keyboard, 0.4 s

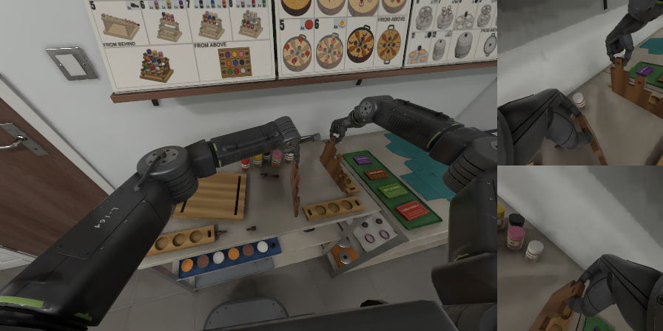R 355 431 554, 1 100 -7, -20 7 98, 12, tips 13 20 104, 13 52 105, 6 37 53, -8 36 47, -18 35 43. L 178 429 443, 38 92 -10, -6 -8 -100, 11, tips 12 -21 104, 13 -52 105, 6 -38 52, -9 -35 47, -18 -35 43. Base. Camera 619, 0 73 68, 100 0 0

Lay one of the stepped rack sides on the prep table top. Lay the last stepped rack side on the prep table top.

R> a38 f31 s9 x12 L> a36 f30 w1 x11 thumb 1 -1 -1 index 0 -1 1
